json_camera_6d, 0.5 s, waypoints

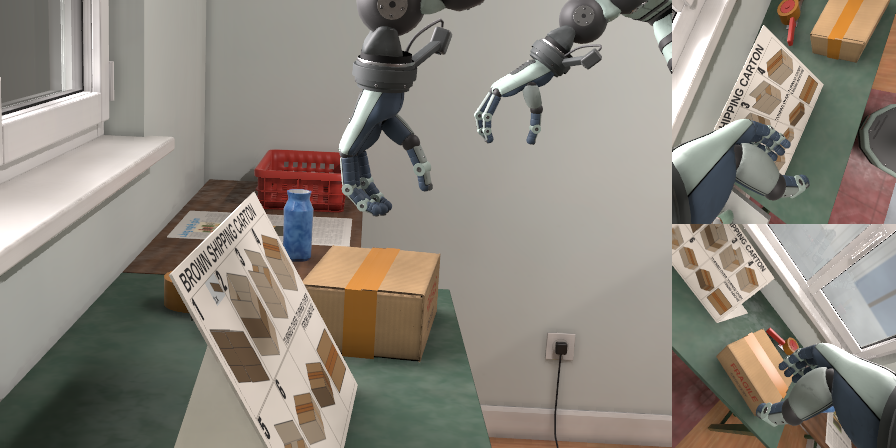R 261 -132 1500, -4 98 22, -100 -4 0, 50, tips 12 8 104, 17 70 105, 3 71 106, -11 71 102. L 71 -34 1063, 49 87 4, 77 -41 -48, 40, tips 13 -13 104, 17 -66 105, 3 -66 105, -10 -66 102. Base. Camera 1274, 4 -98 -22
{"right": {"position": [0.261, -0.132, 1.500], "rotation": [-0.008, 0.216, -0.976, -0.999, -0.041, -0.001], "gripper": 0.050, "thumb": [0.012, 0.008, 0.104], "index": [0.017, 0.070, 0.105], "middle": [0.003, 0.071, 0.106], "ring": [-0.011, 0.071, 0.102]}, "left": {"position": [0.071, -0.034, 1.063], "rotation": [0.406, -0.262, 0.875, 0.774, -0.410, -0.482], "gripper": 0.040, "thumb": [0.013, -0.013, 0.104], "index": [0.017, -0.066, 0.105], "middle": [0.003, -0.066, 0.105], "ring": [-0.010, -0.066, 0.102]}, "base": [0.000, 0.000, 0.000]}

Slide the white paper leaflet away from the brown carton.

{"right": {"position": [0.260, -0.131, 1.501], "rotation": [-0.008, 0.217, -0.976, -0.999, -0.039, -0.001], "gripper": 0.050, "thumb": [0.012, 0.008, 0.105], "index": [0.017, 0.070, 0.105], "middle": [0.003, 0.071, 0.106], "ring": [-0.011, 0.071, 0.102]}, "left": {"position": [0.069, -0.032, 1.062], "rotation": [0.406, -0.262, 0.875, 0.773, -0.411, -0.482], "gripper": 0.041, "thumb": [0.013, -0.013, 0.104], "index": [0.017, -0.066, 0.105], "middle": [0.003, -0.066, 0.105], "ring": [-0.010, -0.066, 0.102]}, "base": [0.000, 0.000, 0.001]}
